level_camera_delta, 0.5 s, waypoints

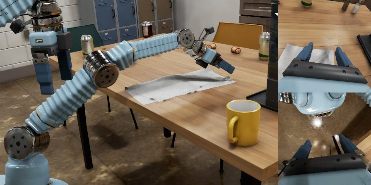R -213 232 743, 0 100 0, 21 0 98, 94. L 301 383 1243, 75 60 26, 32 0 -95, 75. Camera 439, -3 35 94, 100 8 0

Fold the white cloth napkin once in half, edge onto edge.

R500500500500500500500 L501503501500499499473
